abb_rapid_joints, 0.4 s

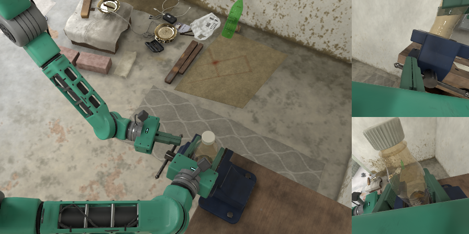R joints -7 -29 46 65 93 -69 112, 467 18 190, 39 87 -30, 91 -42 -2, 58. L joints -36 -35 28 57 24 54 137, 395 81 64, 99 -17 0, -17 -99 0, 0. Torso joints 530. Base. Camera 400 -355 986, -3 49 -87, 100 7 0
T_ROB_R: MoveAbsJ [-6.7,-28.9,46.2,65.4,92.9,-68.6,112.2], vmax, fine, tool0;
T_ROB_R: g_MoveTo 58.0;
T_ROB_L: MoveAbsJ [-36.0,-34.8,28.4,56.8,23.6,53.8,137.4], vmax, fine, tool0;
T_ROB_L: g_MoveTo 0.0;
Set_torso [529.9];
Set_base [0.0,0.0,0.0];

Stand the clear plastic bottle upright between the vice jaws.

T_ROB_R: MoveAbsJ [-6.7,-28.9,46.2,65.3,92.9,-68.5,112.1], vmax, fine, tool0;
T_ROB_R: g_MoveTo 98.1;
T_ROB_L: MoveAbsJ [-37.3,-36.3,29.6,58.3,26.0,53.4,135.4], vmax, fine, tool0;
Set_base [-0.2,0.0,0.0];
